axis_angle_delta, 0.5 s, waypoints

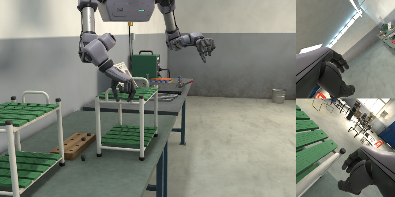R 533 -213 287, 0 2 -100, 39 92 2, 28, tips 15 25 125, 22 69 125, 5 68 125, -11 40 65, -27 38 59. L 394 281 431, 62 -12 -77, -74 24 -63, 43, tips 15 -18 124, 23 -76 126, 5 -75 126, -11 -40 66, -27 -38 60. Base. Camera 1706 -618 556, -89 39 -21, 40 91 0

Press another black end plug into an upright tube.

right position: -4.5 -10.2 -8.9; rotation: -0.02 0.01 -1.00 25.9; gripper: 2.8; thumb: 0.0 -0.1 0.0; index: 0.0 0.0 0.1; middle: 0.0 0.0 0.0; ring: 0.0 0.0 0.0; little: 0.0 -0.1 0.1
left rotation: 0.58 -0.28 0.77 0.1; gripper: 4.3; thumb: 0.0 0.0 0.0; index: 0.0 0.0 0.0; middle: 0.0 0.0 0.0; ring: 0.0 -0.1 -0.1; little: 0.0 0.0 -0.1
base: 0.0 0.0 0.0
